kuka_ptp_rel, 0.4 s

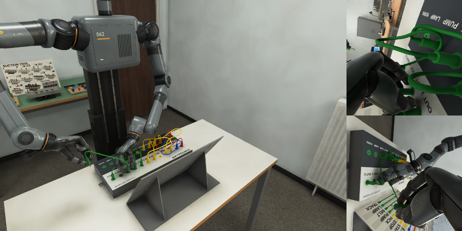R joints 57 91 -121 104 12 45 -36, 400 -298 226, 61 41 -67, -56 83 -1, 5, tips 17 35 123, 24 57 125, 6 56 125, -14 43 56. L joints 8 16 -55 76 -144 16 112, 384 -123 74, 57 -10 -81, 4 99 -10, 24, tips 17 -26 124, 25 -66 125, 6 -66 125, -13 -40 67. Torso joints 899. Base. Camera 1104 -448 763, -68 57 -46, 63 77 2

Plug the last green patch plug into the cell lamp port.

R: PTP_REL {A1 -0.05, A2 0.23, A3 -0.02, A4 0.25, A5 -0.04, A6 -0.05, A7 -0.16}
R: GRIP(0.0)
L: PTP_REL {A1 -6.48, A2 0.48, A3 4.19, A4 9.37, A5 -5.48, A6 6.06, A7 -0.10}
L: GRIP(28.7)
L: SET_thumb({thumb_x -0.5, thumb_y -1.3, thumb_z -1.1})
L: SET_index({index_x 0.3, index_y 2.2, index_z -0.6})
